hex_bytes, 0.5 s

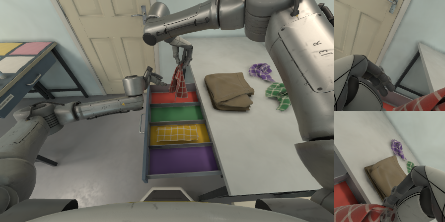R 76 354 577, 7 99 -16, 91 0 41, 0, tips 17 44 134, 25 57 136, 6 54 137, -12 51 131. L -26 452 571, 76 55 33, 46 -11 -88, 43, tips 14 -21 134, 25 -80 135, 6 -80 135, -11 -81 131. Base. Head 0 52. Camera 1375, 0 79 62, 100 0 0

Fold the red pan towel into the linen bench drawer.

800800800800800800FFF8008008008008008008008008008008008007DC88385E7CE8898019B68077F47FC8007FE8007FF80880480182A801800800800800800
